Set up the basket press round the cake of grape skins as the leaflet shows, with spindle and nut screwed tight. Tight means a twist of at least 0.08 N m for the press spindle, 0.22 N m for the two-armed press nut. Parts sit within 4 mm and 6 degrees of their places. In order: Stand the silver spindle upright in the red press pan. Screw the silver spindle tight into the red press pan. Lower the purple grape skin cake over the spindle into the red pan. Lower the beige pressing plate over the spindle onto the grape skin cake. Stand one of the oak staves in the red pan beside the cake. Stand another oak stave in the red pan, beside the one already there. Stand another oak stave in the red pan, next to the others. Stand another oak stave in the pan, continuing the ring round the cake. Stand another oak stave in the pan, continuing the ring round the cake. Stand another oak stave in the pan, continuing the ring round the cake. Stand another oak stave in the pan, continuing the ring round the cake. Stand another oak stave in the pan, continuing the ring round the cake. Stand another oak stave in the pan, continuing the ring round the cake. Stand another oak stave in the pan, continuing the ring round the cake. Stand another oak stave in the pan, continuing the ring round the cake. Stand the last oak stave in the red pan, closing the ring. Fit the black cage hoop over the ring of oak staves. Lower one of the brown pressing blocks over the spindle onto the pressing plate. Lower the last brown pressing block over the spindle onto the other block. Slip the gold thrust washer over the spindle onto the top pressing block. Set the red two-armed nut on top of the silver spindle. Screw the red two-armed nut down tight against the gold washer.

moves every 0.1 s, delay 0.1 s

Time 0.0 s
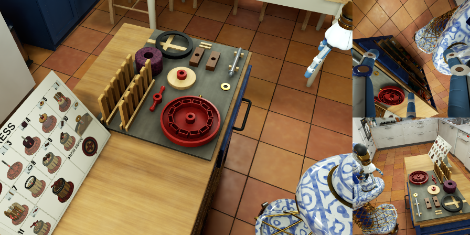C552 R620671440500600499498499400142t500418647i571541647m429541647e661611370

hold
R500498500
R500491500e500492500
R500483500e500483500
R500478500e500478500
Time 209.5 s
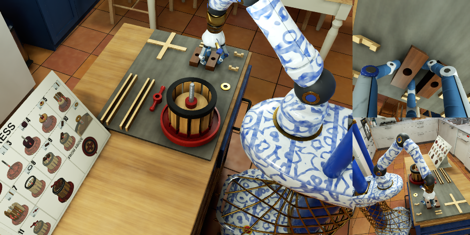C552 R538725507500600500406500535049t500465647i526515647m472516647e550610446

Rt500505499i496497498m505497499
Rt500511497i490493495m513492495
Rt500518494i483489491m520488491
R500498500t500518493i484488491
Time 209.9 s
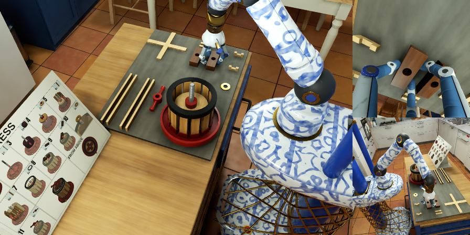C552 R538725507500600500406500535040t500466647i520514645m478514645e550610446

R500490500t500520493i488487493m510490495
R499480498500499500500i495487496m503490498
R497469489501494500500t500519494i498486497m500489499e509484480
R494461479501489499500i499485497m500488499
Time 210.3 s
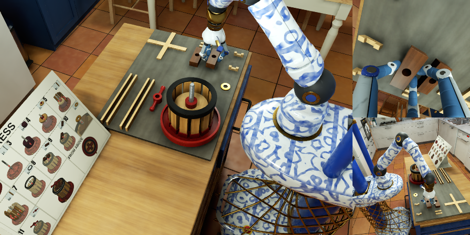C552 R538719506500600500406500533030t500467646i512513643m487513643e552605441

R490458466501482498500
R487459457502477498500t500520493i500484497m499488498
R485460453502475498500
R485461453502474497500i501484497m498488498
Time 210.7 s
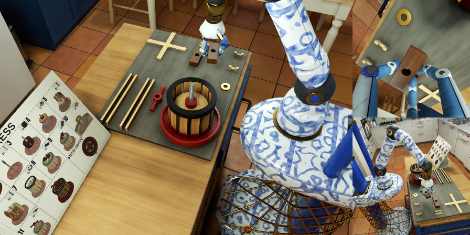C552 R533701491500600503400500505030t500466647i512512643m486512643e566593426

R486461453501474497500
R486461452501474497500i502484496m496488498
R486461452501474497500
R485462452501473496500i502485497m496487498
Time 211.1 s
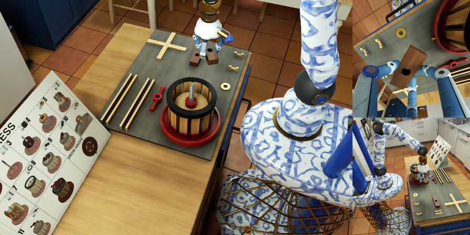C552 R527685470502600507406504467032t500465647i514511644m484511644e584586419

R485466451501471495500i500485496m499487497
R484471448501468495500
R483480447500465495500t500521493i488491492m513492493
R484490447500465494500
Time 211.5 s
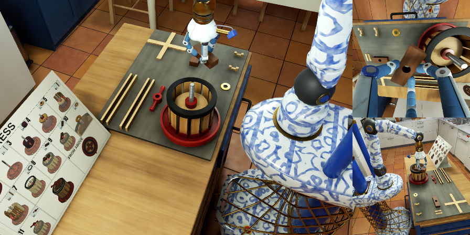C552 R521671449505599511431511429034t500465647i515511644m482511644e592585418

R485499451500472495500
R486505456500481496500i492488494m507491495
R490506466500489498500i495487496m503490497
R493505477499494499500
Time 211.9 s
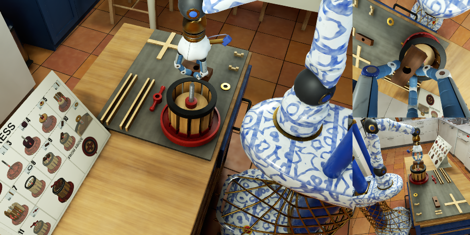C552 R515671429507599514462516409029t500466647i510513642m488512642e588585414

R497503488499497500500i496487496m503489497
R499501496
Ri497486495m503488496
hold
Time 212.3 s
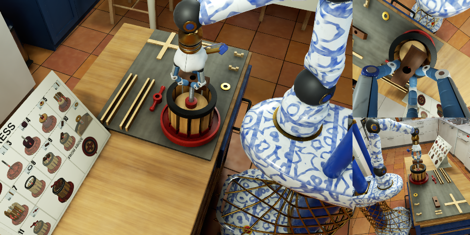C552 R514672424507599514466515407029t500466647i510512642m488512643e587586413

R500500500499500500500
R500501500495498501500i498485496m502488497
R499502500492497502500
R499504501
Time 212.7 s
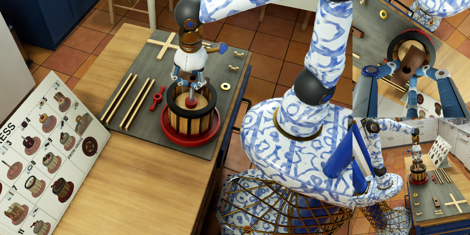C552 R513673424505600508468509406029t500466647i510512642m488512643e588586414

R500507500498500501500
R500510500i499485496m501488497
R500513500
R500521500
